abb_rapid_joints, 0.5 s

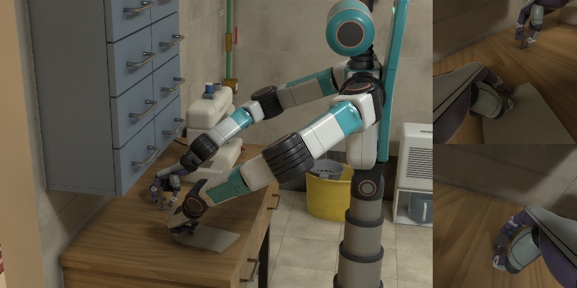R joints 71 7 -93 69 -150 53 -77, 635 121 27, 9 38 -92, 98 -21 1, 44, tips 15 18 122, 24 76 123, 6 78 123, -8 31 78, -18 32 70. L joints 80 67 -111 95 104 -18 9, 504 275 14, -14 -39 -91, -97 22 6, 0, tips 18 -41 121, 22 -57 122, 5 -30 86, -8 -26 73, -17 -29 64. Torso joints 398. Camera 34 1845 905, 22 -91 -35, -97 -24 0
T_ROB_R: MoveAbsJ [70.8,6.9,-93.2,68.7,-149.9,53.3,-77.2], vmax, fine, tool0;
T_ROB_R: g_MoveTo 44.2;
T_ROB_R: Set_thumb [14.6,17.8,122.0];
T_ROB_R: Set_index [23.9,76.3,123.5];
T_ROB_R: Set_middle [6.4,77.5,122.7];
T_ROB_R: Set_ring [-8.3,31.4,78.1];
T_ROB_R: Set_little [-18.1,32.4,70.3];
T_ROB_L: MoveAbsJ [79.9,66.7,-111.4,94.8,103.6,-18.3,8.5], vmax, fine, tool0;
T_ROB_L: g_MoveTo 0.0;
T_ROB_L: Set_thumb [18.3,-40.9,121.0];
T_ROB_L: Set_index [22.3,-57.3,121.6];
T_ROB_L: Set_middle [5.4,-29.7,85.6];
T_ROB_L: Set_ring [-8.4,-25.9,72.5];
T_ROB_L: Set_little [-17.0,-28.8,63.7];
Set_torso [398.4];

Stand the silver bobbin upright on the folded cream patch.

T_ROB_R: g_MoveTo 7.2;
T_ROB_R: Set_thumb [14.7,35.6,122.1];
T_ROB_R: Set_index [24.0,59.7,122.4];
T_ROB_R: Set_middle [6.4,58.9,122.8];
T_ROB_R: Set_ring [-8.4,31.2,77.2];
T_ROB_R: Set_little [-18.2,32.6,70.3];
T_ROB_L: MoveAbsJ [80.8,75.8,-111.3,105.3,94.8,-9.4,11.1], vmax, fine, tool0;
T_ROB_L: Set_thumb [16.0,-46.0,119.3];
T_ROB_L: Set_index [20.3,-46.6,117.3];
T_ROB_L: Set_middle [5.6,-28.9,85.2];
T_ROB_L: Set_ring [-8.6,-25.9,72.2];
T_ROB_L: Set_little [-16.4,-28.9,63.9];
